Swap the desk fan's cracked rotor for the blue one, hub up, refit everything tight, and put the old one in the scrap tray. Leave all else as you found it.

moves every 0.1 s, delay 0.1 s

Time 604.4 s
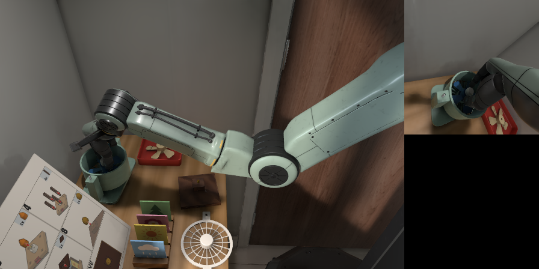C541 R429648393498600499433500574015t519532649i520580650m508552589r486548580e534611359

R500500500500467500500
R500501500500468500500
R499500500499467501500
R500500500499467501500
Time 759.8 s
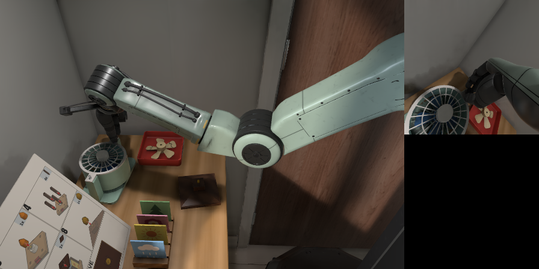C541 R432640412498600499477501597013t519538649i531571650m508571650r486551569e527603365

R500500499500511500500
R499500500500508500500
R500499500500504500500
hold
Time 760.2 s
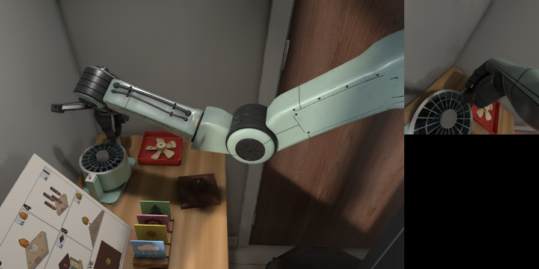C541 R432640412497600499491501600013t519538649i531571650m508571650r486551569e523599364

hold
Rt502506498i499496499m500498499
Rt501502500i500499500m500499500
Rt500499500i500501500m500501500
hold
Rt500499500i500501500m500501500
Rt500499500i500501500m500501500
Rt500497500i500503500m500504500
Rt500495500i500507500m500508500r500499503
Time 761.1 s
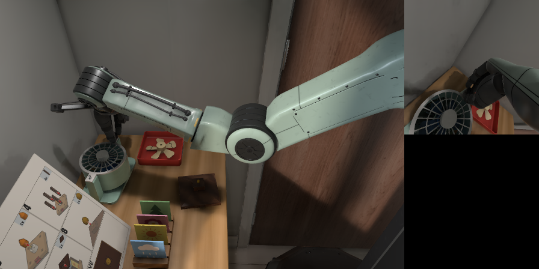C541 R432640412497600499492501600017t519536649i531573650m508572650r486551569e523599364

Rt501496500r500499506
Rt501499500m500504500r501498508
Ri499501500r501499506
Rm500499500r500499504
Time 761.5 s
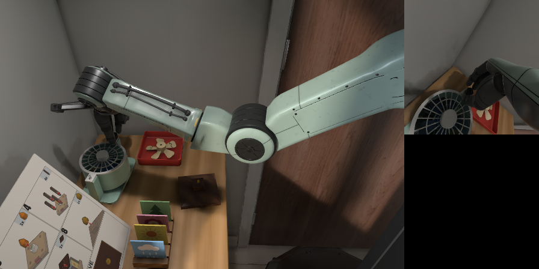C541 R432640412497600499492501600028t519532649i531579650m508580650r486549575e523599364

Rr500500503
hold
hold
R500500499500494500500
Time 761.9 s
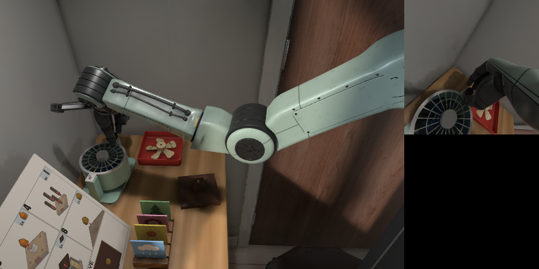C541 R432640412497600499492501600027t519533649i530580650m508579650r487549580e523599364

R499500499500486500500
R500500500500480500500
R500500500501475500500
R501501501501472500500
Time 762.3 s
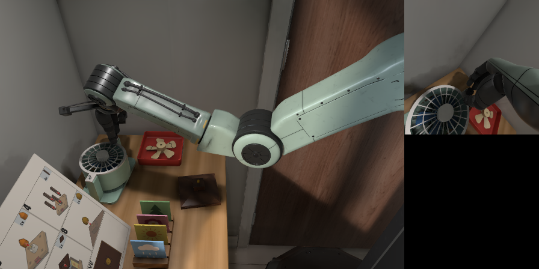C541 R432640412498600499468501595027t520533649i530579650m508579650r487549580e527603365

R501500501500470500500
R500500500500467501500
R500500500500465501500
R501500501500465500500
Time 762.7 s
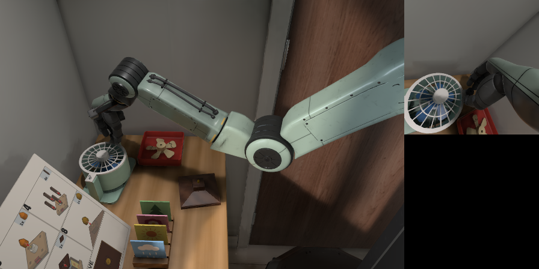C541 R433641412499600499427500569027t520533649i530579650m508579650r487549580e534610368

R500500502499466501500
R500500501499467501500
R500500501500468500500
R500499501500470500500
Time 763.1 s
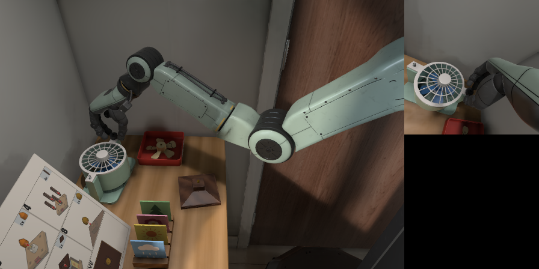C541 R433641413499600499403500523027t520533649i530579650m508579650r487549580e538610375

R500500500499474500500
R499500500499479500500
R499500500499483499500
R500499501499490499500
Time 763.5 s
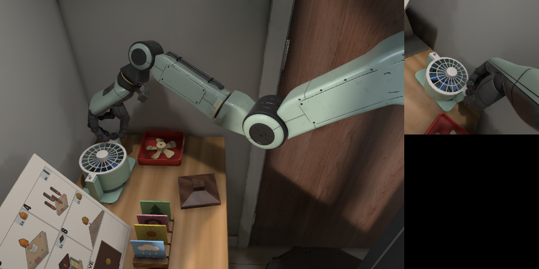C541 R433641413500600499401500486027t520533649i530579650m508579650r487549580e535605381

hold
hold
Rt500503500i500497500m500498500
R501500500t500506500i500494500m500495500
Rt500506500i500493500m500494500
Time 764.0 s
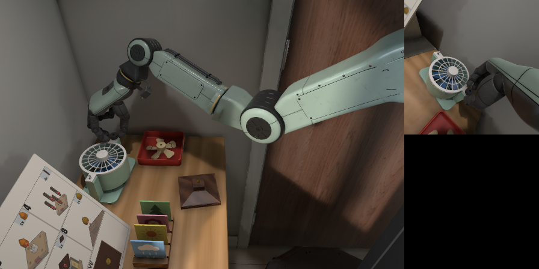C541 R433640413501600499402501480026t520534649i530579650m508579650r487549580e534603383

Rt500506500i500493500m500494500
Rt500501500i500493500m500494500
Rt500502499i500497499m500499499
Rt500506498i499496498m500498498r500500499
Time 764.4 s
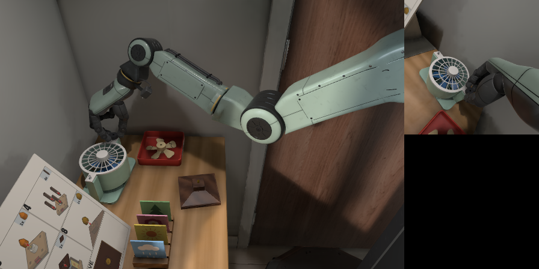C541 R433640413501600499402500481015t520538650i531572651m508572651r487549580e534603383

Rt501511497i499495498m500497498r500500496
hold
R500500500500502500500r500500496
R500500500500505500500r500500497
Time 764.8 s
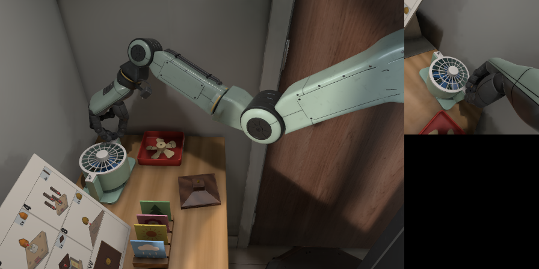C541 R434641413501600499402501481014t520539649i531572651m508572650r487549577e534603383

R500500500500506500500r500500497
R500500500500507500500i499495498r500500497
R500500500500509500500r500501497
R500500500501510500500
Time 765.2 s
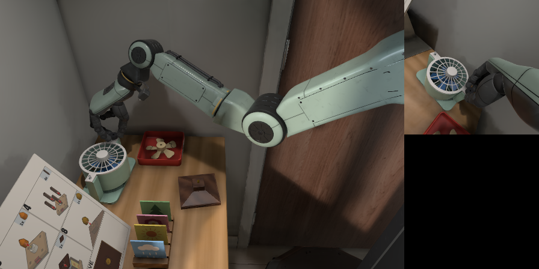C541 R433641413501600498401500490013t519539649i531571651m508571650r487549573e535605382

R500499500501510500500r500501497
R500499500500510500500
R500500500500511500500
R500500500500512500500r500501498
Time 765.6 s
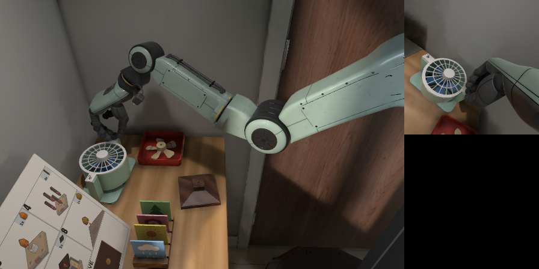C541 R433641413500600498400501505013t519539649i531572650m508571650r487550569e536607379

R500499500500512500500
R500500500500511500500
R499500500500511500500
R500499500501511500500
